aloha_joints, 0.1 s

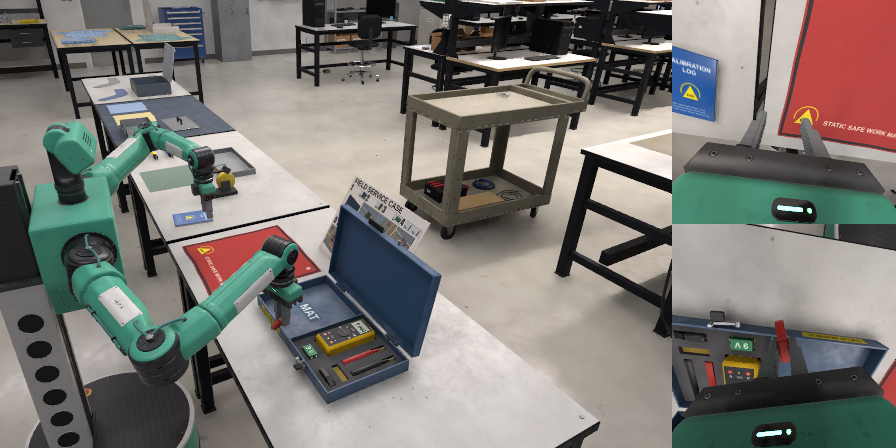R joints 84 76 -71 107 -88 102 9, 510 -466 91, 0 0 -100, -38 93 0, 15. L joints 110 51 -96 124 -74 91 77, 457 199 119, 0 0 -100, 7 -100 0, 50. Torso joints 507. Base. Camera 175 -1498 942, 38 80 -46, 91 -42 2
[1.921, 0.884, -1.675, 2.158, -1.296, 1.587, 1.338, 0.46, 1.463, 1.322, -1.247, 1.860, -1.532, 1.787, 0.148, 0.14, 0.507, 0.000, 0.000, 0.000]

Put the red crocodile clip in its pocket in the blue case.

[1.921, 0.884, -1.675, 2.158, -1.296, 1.587, 1.338, 0.46, 1.458, 1.322, -1.242, 1.799, -1.549, 1.785, -0.067, 0.11, 0.507, 0.000, 0.000, 0.000]
